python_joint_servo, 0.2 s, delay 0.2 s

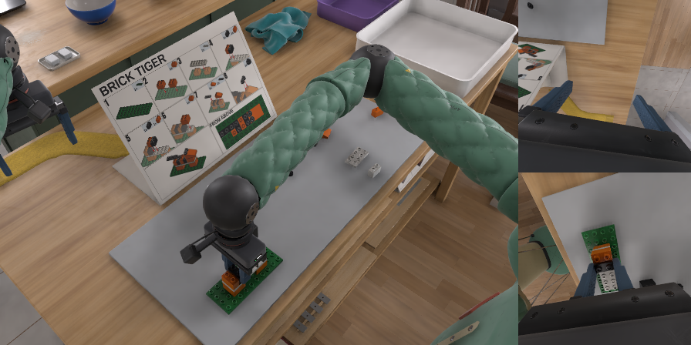R joints 92 11 -85 118 -86 94 10, 502 182 62, 0 0 -100, 99 13 0, 30. L joints 96 49 -70 89 94 -115 41, 820 367 266, 0 0 -100, 0 100 0, 110. Torso joints 465. Camera 126 427 829, 52 -42 -74, -64 -76 -2
right.servo_j([1.605, 0.189, -1.475, 2.065, -1.503, 1.641, 0.181])
right.gripper.move(0.030)
left.servo_j([1.681, 0.864, -1.215, 1.552, 1.633, -2.006, 0.714])
left.gripper.move(0.110)
torso.move(0.465)

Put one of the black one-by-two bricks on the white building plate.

right.servo_j([1.601, 0.189, -1.479, 2.063, -1.507, 1.638, 0.178])
right.gripper.move(0.018)
